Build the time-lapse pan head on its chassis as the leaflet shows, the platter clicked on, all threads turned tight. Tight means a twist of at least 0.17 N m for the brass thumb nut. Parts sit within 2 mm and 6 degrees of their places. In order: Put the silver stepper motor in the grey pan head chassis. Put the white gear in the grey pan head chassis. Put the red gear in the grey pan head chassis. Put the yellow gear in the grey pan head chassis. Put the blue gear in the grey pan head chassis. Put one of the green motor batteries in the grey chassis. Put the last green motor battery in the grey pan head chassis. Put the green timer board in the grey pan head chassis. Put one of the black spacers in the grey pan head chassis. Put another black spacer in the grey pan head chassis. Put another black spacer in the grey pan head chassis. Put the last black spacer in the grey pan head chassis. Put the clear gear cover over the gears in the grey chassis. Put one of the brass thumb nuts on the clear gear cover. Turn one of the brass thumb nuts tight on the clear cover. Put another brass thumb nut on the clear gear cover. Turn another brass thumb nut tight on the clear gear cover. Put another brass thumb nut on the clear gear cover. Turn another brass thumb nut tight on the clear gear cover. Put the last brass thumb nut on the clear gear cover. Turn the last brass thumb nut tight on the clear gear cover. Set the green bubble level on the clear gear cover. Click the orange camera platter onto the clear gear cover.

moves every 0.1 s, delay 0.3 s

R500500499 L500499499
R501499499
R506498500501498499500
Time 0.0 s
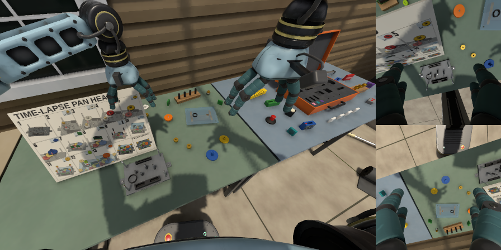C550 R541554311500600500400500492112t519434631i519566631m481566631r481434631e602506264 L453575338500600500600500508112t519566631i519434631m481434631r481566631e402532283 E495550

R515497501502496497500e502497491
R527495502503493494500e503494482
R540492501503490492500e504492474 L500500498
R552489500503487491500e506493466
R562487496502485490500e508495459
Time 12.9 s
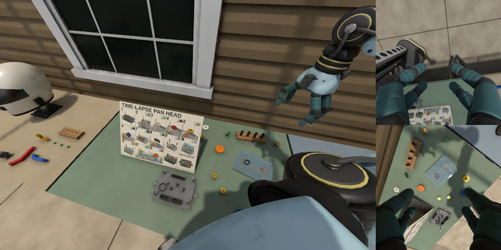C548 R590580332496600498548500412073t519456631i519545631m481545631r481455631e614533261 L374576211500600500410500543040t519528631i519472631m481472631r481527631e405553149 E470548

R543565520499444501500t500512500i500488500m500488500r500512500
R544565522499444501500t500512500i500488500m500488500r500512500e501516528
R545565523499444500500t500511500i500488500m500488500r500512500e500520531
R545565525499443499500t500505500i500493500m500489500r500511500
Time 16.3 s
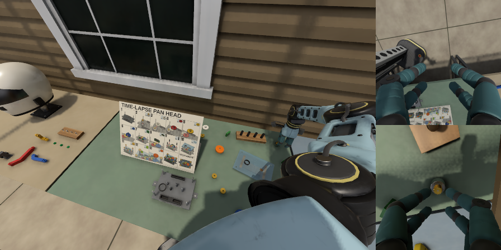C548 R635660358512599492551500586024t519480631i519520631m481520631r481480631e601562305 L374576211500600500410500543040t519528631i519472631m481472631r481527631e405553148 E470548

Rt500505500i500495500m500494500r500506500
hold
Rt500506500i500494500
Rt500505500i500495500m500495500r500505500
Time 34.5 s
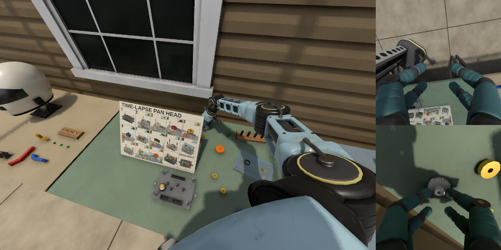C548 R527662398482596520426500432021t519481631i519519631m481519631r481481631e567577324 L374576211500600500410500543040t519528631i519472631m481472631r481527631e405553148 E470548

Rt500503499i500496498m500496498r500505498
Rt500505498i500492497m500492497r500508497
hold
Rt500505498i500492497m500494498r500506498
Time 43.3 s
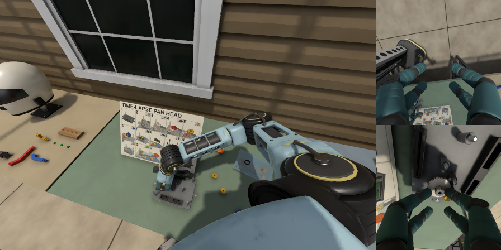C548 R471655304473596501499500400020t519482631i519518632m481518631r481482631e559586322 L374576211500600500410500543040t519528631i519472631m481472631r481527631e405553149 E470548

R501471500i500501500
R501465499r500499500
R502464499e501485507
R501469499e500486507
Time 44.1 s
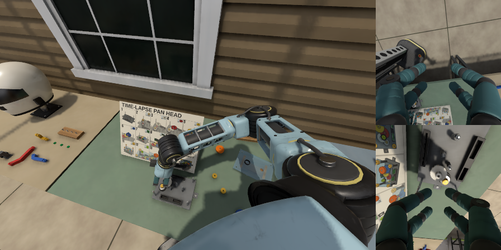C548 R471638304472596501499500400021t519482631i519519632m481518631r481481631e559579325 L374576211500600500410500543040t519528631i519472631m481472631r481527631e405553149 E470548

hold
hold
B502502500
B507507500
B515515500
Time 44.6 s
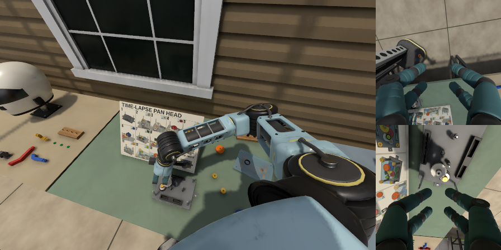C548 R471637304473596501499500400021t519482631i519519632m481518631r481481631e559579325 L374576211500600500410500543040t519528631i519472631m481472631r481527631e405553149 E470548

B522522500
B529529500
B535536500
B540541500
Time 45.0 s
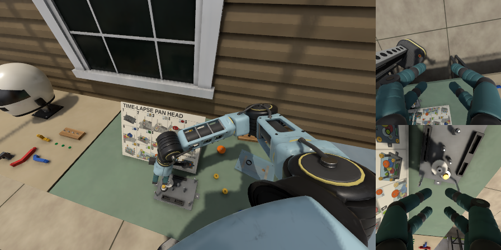C548 R470637305472596501499500400021t519482631i519519632m481518631r481481631e555579327 L373575211499600500410499543040t519528631i519472631m481472631r481527631e401553150 E470548

B544543500
B546545500
B547547500
B546547500
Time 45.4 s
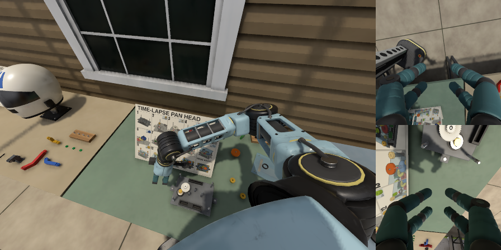C548 R471637305473596501499500400021t519482631i519519632m481518631r481481631e556579327 L374576211500600500410500543040t519528631i519472631m481472631r481527631e402553150 E470548

B544544500
B541541500
B537537500
B531531500
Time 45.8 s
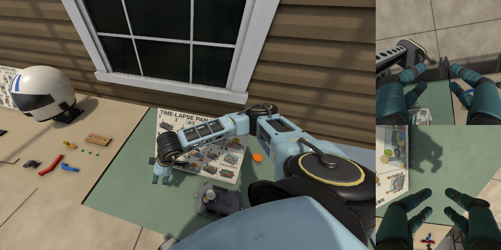C548 R471637304473596501499500400021t519482631i519519632m481518631r481481631e557579326 L374576211500600500410500543040t519528631i519472631m481472631r481527631e403553149 E470548

B524524500
B517517500
B510510500
hold
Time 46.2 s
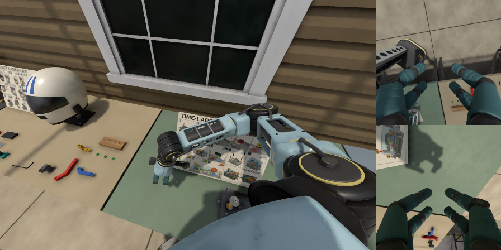C548 R472637304473596501499500400021t519482631i519519632m481518631r481481631e561579325 L375576211500600500410500543040t519528631i519472631m481472631r481527631e407553148 E470548

hold
hold
hold
hold
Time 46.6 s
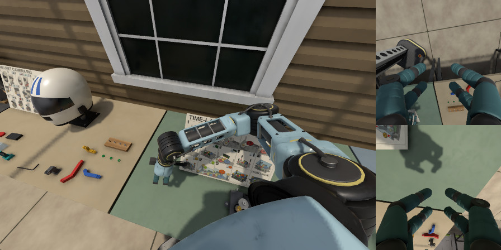C548 R472637304473596501499500400021t519482631i519519632m481518631r481481631e561579325 L375576211500600500410500543040t519528631i519472631m481472631r481527631e407553148 E470548

hold
hold
hold
hold
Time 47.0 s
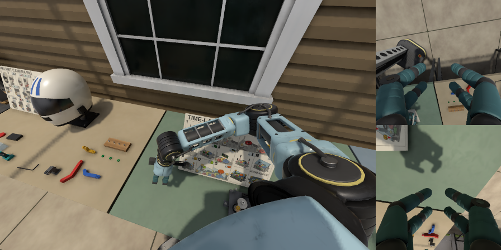C548 R471637304473596501499500400021t519482631i519519632m481518631r481481631e560579325 L374576211500600500410500543040t519528631i519472631m481472631r481527631e406553149 E470548

hold
hold
R500497503
R498495507t500499501m500501501
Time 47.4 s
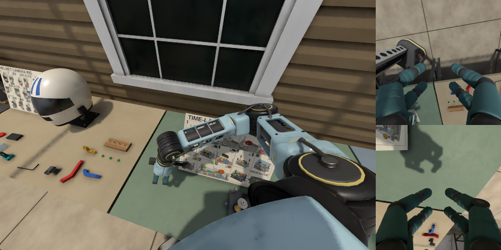C548 R471637304473596501499500400021t519482631i519519632m481518631r481481631e559579325 L374576211500600500410500543040t519528631i519472631m481472631r481527631e405553149 E470548

R494495518
R489496529500500499500
R483498545
R478501557500499499500
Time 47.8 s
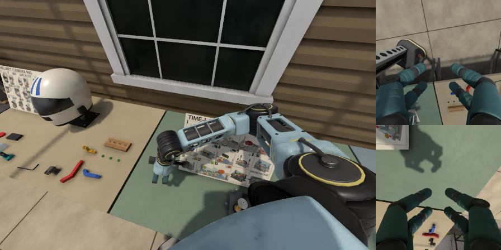C548 R471636306473596501499500400021t519481631i519519632m481518631r481481631e559578326 L374576211500600500410500543040t519528631i519472631m481472631r481527631e405553149 E470548

R474505567500499498500
R472506572
R471508574501500498500
R472508575
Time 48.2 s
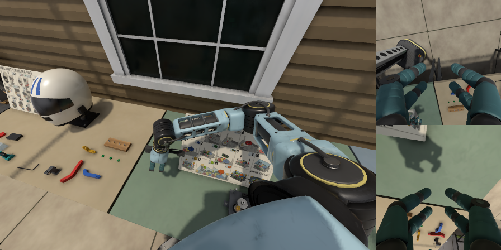C548 R464636321475597500499500400022t519481632i519519632m481519632r481481631e553577327 L374576211500600500410500543040t519528631i519472631m481472631r481527631e405553149 E470548

R473508574501500499500
R478509572501500499500
R490508565502500499500
R507509555502500498500
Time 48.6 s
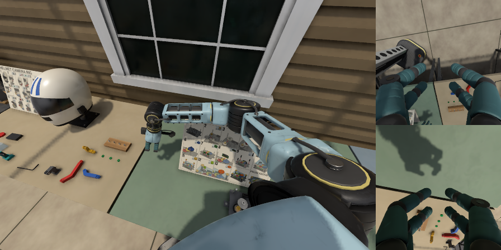C548 R455639346477597499500499400022t519481632i519519632m481519632r481481631e538576326 L374576211500600500410500543040t519528631i519472631m481472631r481527631e406553148 E470548

R529509543
R548509534502500498500
R565510526502500498500
R574510520501500498500
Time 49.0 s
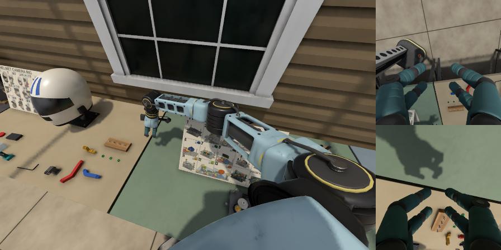C548 R454643369480598498501499400022t519481632i519519632m481519632r481481631e525574323 L374576211500600500410500543040t519528631i519472631m481472631r481527631e406553148 E470548

R579510516501499498500
R581509515500499498500
R580509514500499498500
R578509514499500497500
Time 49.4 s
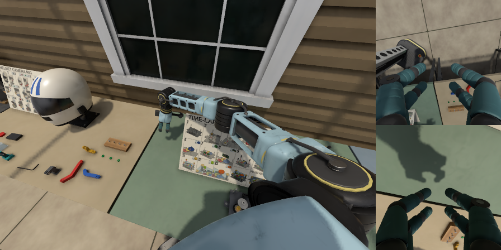C548 R473646376482598500500500400022t519481632i519519632m481519632r481481631e542576327 L374576211500600500410500543040t519528631i519472631m481472631r481527631e406553148 E470548

R571508512
R561507511499500498500
R546505508
R532503505
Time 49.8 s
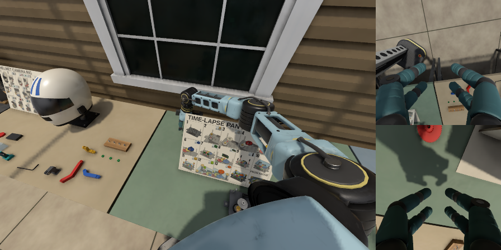C548 R499649381484599500501500400022t519481632i519519632m481519632r481481631e560576326 L374576211500600500410500543040t519528631i519472631m481472631r481527631e405553148 E470548

R518501502
hold
hold
hold
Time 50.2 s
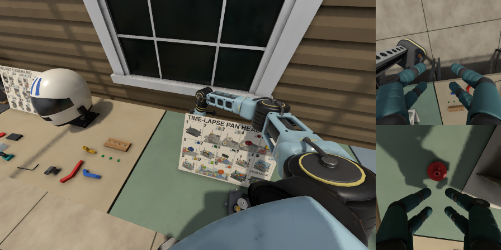C548 R514651384485599499501500400022t519481632i519519632m481519632r481481631e566575325 L374576211500600500410500543040t519528631i519472631m481472631r481527631e405553148 E470548

hold
hold
hold
R500500499
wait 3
R502506500
R503513500501500499500
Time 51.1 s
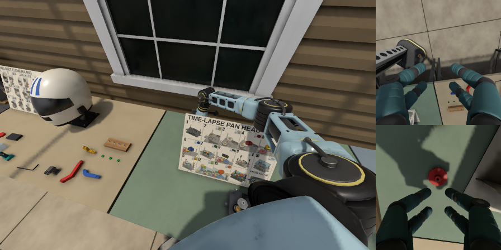C548 R515651384486599499501500400022t519481632i519519632m481519632r481481631e566575325 L374576211500600500410500543040t519528631i519472631m481472631r481527631e405553148 E470548

R504523501
R504528501
R503525500
R502518500
R501509499
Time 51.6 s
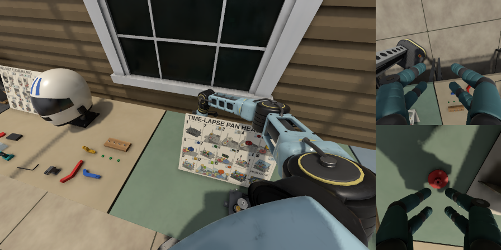C548 R515656384486599500501500400022t519481632i519519632m481519632r481481631e564578325 L374576211500600500410500543040t519528631i519472631m481472631r481527631e405553148 E470548

hold
R501501499
Rt500506500i500494500m500494500r500506500
hold
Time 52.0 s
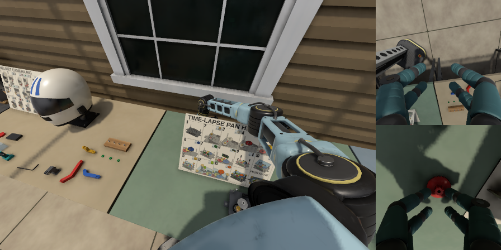C548 R516662384487599500501500400022t519481632i519519632m481519632r481481631e562580324 L374576211500600500410500543040t519528631i519472631m481472631r481527631e405553148 E470548

Rt500506500i500494500m500494500
Rt500503499i500496499m500496499r500503499
Rt500506498i500491497m500492497r500508497
Rt500506497i500490496m500492496r500508497
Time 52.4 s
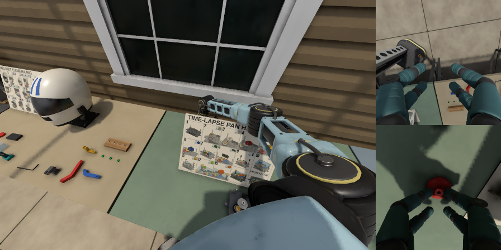C548 R516663384487599500501500400013t519486632i519515632m481515632r481486631e562580324 L374576211500600500410500543040t519528631i519472631m481472631r481527631e405553148 E470548

Rt500506498m500493497r500507497
hold
hold
R500495500
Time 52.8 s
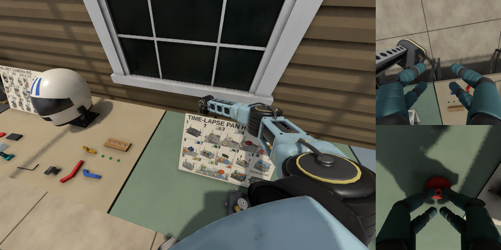C548 R516663384487599500501500400009t519488631i519513631m481507629r481492629e562580324 L374576211500600500410500543040t519528631i519472631m481472631r481527631e405553148 E470548

R500489499
R501479499
R501470499
R501463500
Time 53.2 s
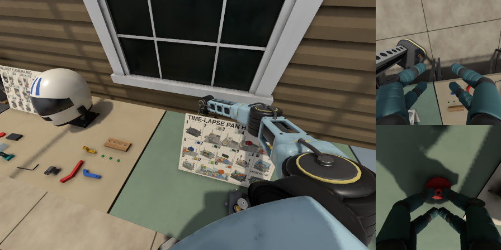C548 R516662384487599500501500400009t519488631i519513631m481507629r481493629e562579324 L374576211500600500410500543040t519528631i519472631m481472631r481527631e405553148 E470548

R501461499
R501466499
R500475499
R500485500
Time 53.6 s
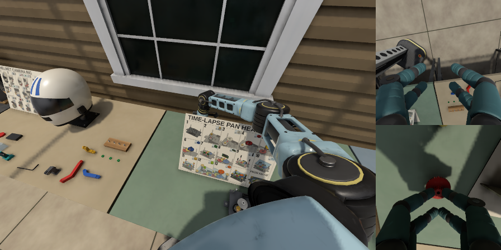C548 R516652384487599501501501400009t519488631i519513631m481507629r481493629e567575325 L374576211500600500410500543040t519528631i519472631m481472631r481527631e405553148 E470548

hold
R501497499
hold
hold
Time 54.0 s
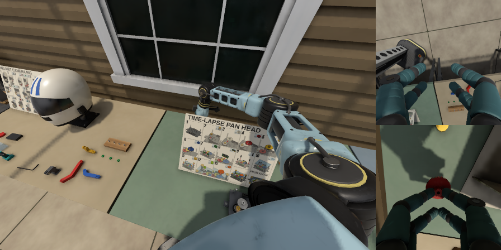C548 R516644384487599500501501400009t519488631i519513631m481507629r481493629e569572325 L374576211500600500410500543040t519528631i519472631m481472631r481527631e405553148 E470548

hold
B497498497
B490492490
R502499499 B479483480
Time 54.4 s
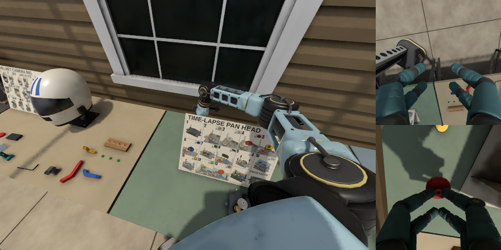C548 R516644384487599500501500400009t519488631i519513631m481507629r481493629e569572325 L374576211500600500410500543040t519528631i519472631m481472631r481527631e405553148 E470548

B468475470
B459469462
B454465458
R501499499500499501500 B453464456
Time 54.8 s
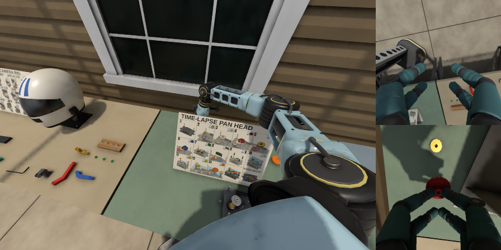C549 R518644384487599500501500400009t519488631i519513631m481507629r481493629e573572324 L375577210500600500410500543040t519528631i519472631m481472631r481527631e409553147 E470548

B454465456
B458468460
B465473467
B475480476
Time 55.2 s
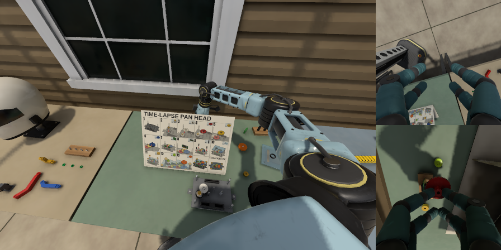C548 R515644384486599500502500400009t519488631i519513631m481507629r481493629e568572325 L374576211500600500410500543040t519528631i519472631m481472631r481527631e404553148 E470548

B486489486
hold
hold
hold
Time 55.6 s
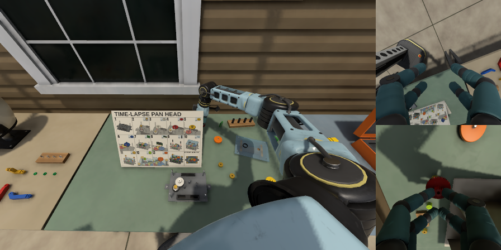C548 R515644385485599500502500400009t519488631i519513631m481507629r481493629e566572326 L373575211499600500410499543040t519528631i519472631m481472631r481527631e403553149 E470548

hold
hold
hold
hold
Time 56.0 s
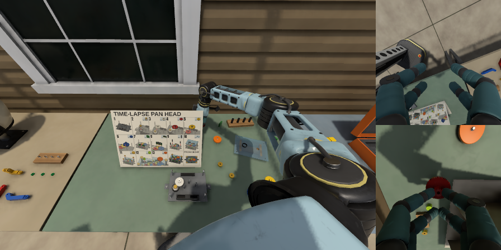C548 R516644384486599500502500400009t519488631i519513631m481507629r481493629e570572325 L374576211500600500410500543040t519528631i519472631m481472631r481527631e406553148 E470548

hold
hold
hold
hold
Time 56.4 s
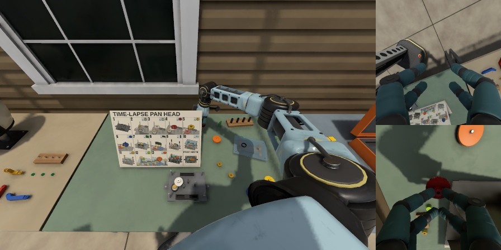C548 R516644385486599500502500400009t519488631i519513631m481507629r481493629e569572325 L374576211500600500410500543040t519528631i519472631m481472631r481527631e405553148 E470548

hold
R503496497
R506493494
R514489486
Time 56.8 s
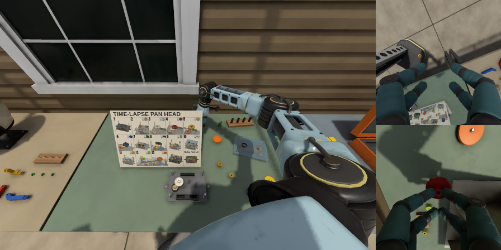C548 R516644384486599500502500400009t519488631i519513631m481507629r481493629e569572325 L374576211500600500410500543040t519528631i519472631m481472631r481527631e405553148 E470548

R523486477
R535484466
R545484457
R552484450499501500500
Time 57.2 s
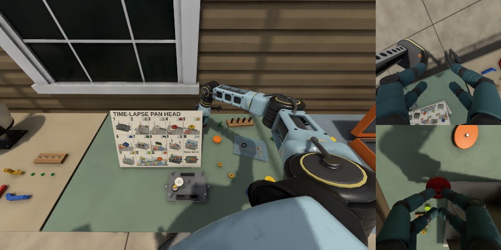C548 R521640379486599501502501400009t519488631i519513631m481507629r481493629e576570323 L374576211500600500410500543040t519528631i519472631m481472631r481527631e406553148 E470548

R555485446
R555485444
R552486444
R540489444
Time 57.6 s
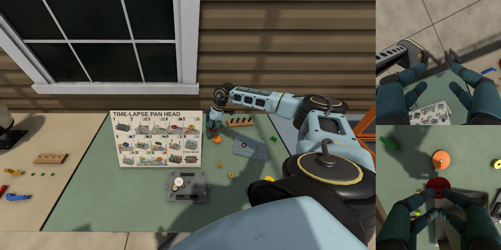C548 R537635364486599502501502400009t519488631i519513631m481507629r481493629e595562312 L374576211500600500410500543040t519528631i519472631m481472631r481527631e405553148 E470548

R524493446
R501497448498501500500
R479501450
R459505452
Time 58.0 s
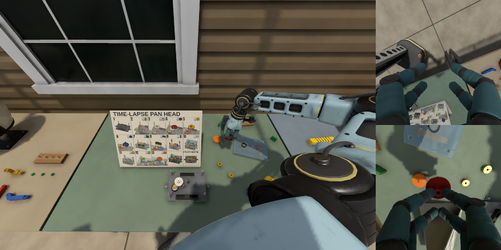C548 R549632348486599501501502400009t519488631i519513631m481507629r481493629e607550297 L374576211500600500410500543040t519528631i519472631m481472631r481527631e405553149 E470548

R446508454
R438509454
R435510454
R435510454
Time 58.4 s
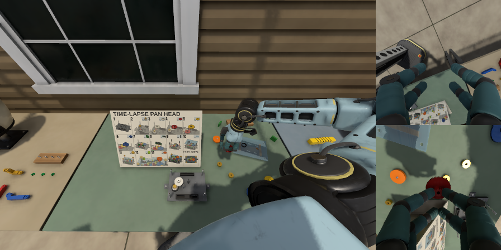C548 R538633332487599501500501400009t519488631i519513631m481507629r481493629e608550297 L374576211500600500410500543040t519528631i519472631m481472631r481527631e405553149 E470548

R435510455500501501500e457544539
R435510455e448545538
R437510456
R443513460
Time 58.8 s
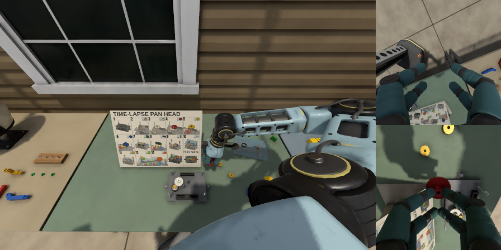C548 R516637317486599500500500400009t519488631i519513631m481507629r481493629e598564309 L374576211500600500410500543040t519528631i519472631m481472631r481527631e405553149 E470548

R452518466
R465521474
R477521482
R488519489
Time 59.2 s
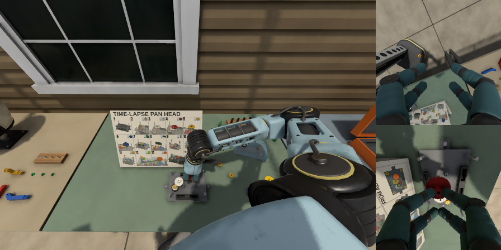C548 R495642302486599500499500400009t519488631i519513631m481507629r481493629e579578319 L374576211500600500410500543040t519528631i519472631m481472631r481527631e405553149 E470548

R496515495
R500510498
hold
R501501500
